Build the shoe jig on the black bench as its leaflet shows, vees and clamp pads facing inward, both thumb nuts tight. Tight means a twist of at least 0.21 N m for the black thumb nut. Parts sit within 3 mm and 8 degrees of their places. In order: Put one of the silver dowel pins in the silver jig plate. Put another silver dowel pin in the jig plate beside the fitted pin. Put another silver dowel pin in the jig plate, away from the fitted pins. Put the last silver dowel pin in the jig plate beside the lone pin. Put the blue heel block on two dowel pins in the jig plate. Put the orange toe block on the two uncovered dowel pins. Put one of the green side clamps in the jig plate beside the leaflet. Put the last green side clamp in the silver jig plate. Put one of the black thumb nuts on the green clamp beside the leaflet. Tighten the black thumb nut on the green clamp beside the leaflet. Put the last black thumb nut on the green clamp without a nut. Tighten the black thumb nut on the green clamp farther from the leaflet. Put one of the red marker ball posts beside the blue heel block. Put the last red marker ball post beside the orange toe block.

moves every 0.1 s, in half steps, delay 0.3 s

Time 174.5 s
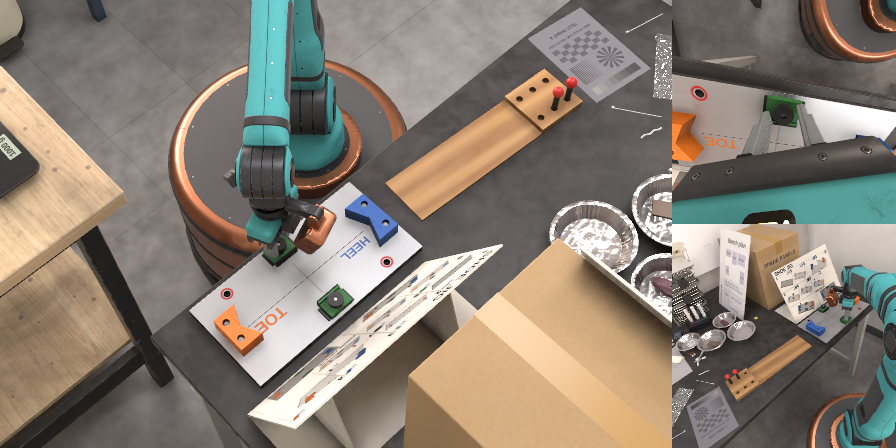C559 R459872459500600500531500595036

R500498502500372500500
R499498502500372500500
R499498502500380500500
R500498503500416500500
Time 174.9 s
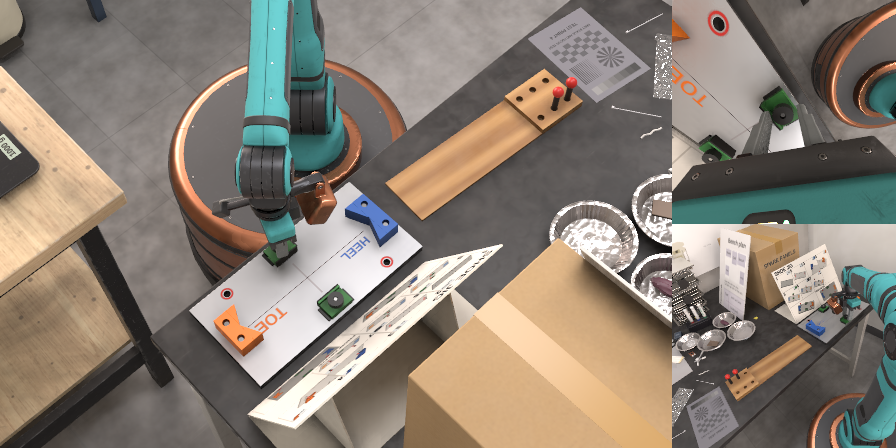C559 R459872459500600500455500589036

R500496503500458500500
hold
hold
hold
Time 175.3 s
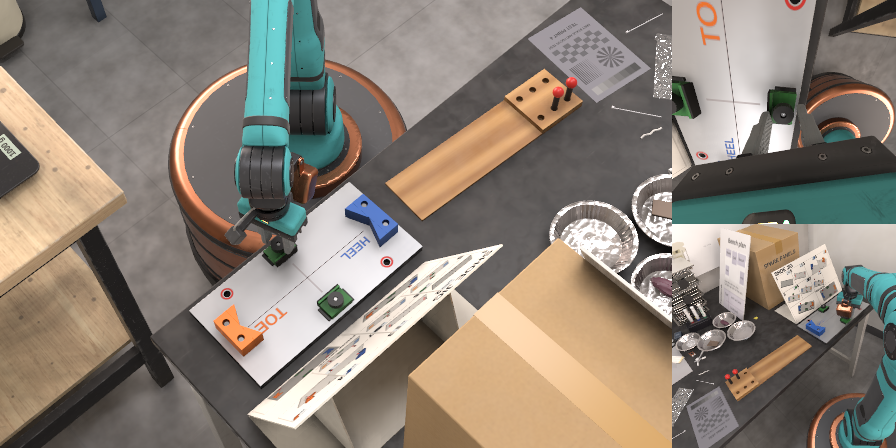C559 R459872459500600500410500544036

R501498502500500500464
hold
hold
hold
R499498503500508500500
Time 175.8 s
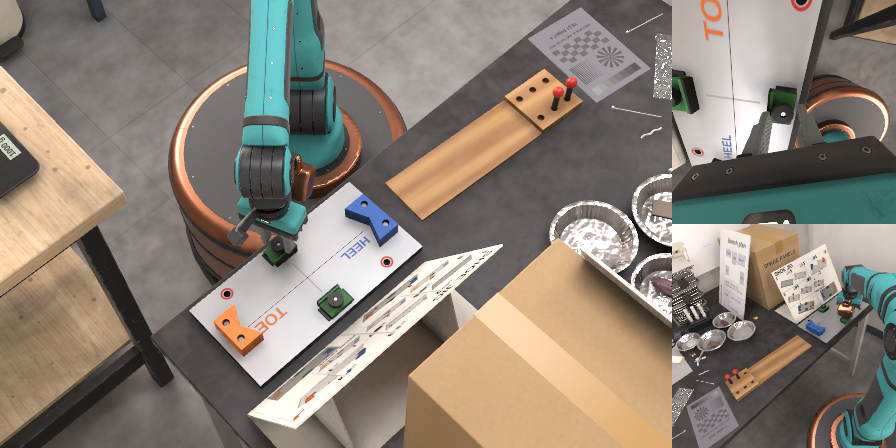C559 R459872459500600500409500542032

R499498503500544500500
R499498503500586500500
R499498503500614500500
R497498502500624500500
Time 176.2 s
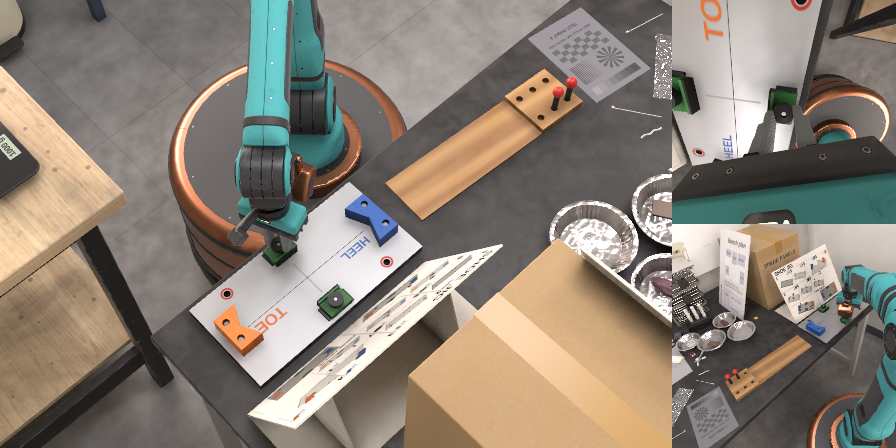C559 R459872459500600500411500545025

R497498503500628500500
R498498503500628500500
R497498503500628500500
R497498504502628500500
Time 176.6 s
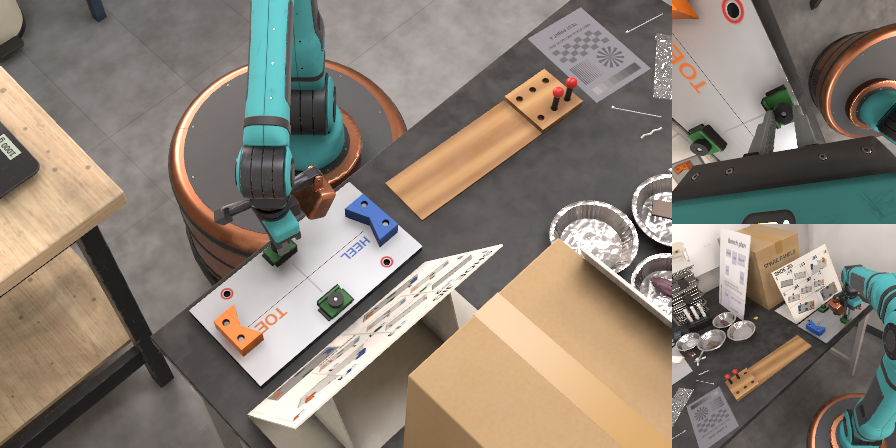C559 R459872459500600500458500591025

R498498504502628500500
R497498505502628500500
R498498505500628500500
R498498507501628502500
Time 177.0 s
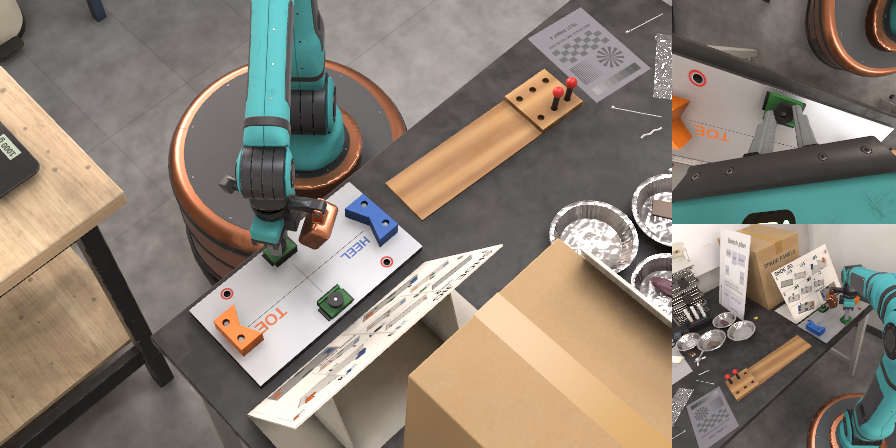C559 R459872459500600500534500594025

R497498506501628501500
R499498506502630501500
R498498506502630501500
R499498508502628500500
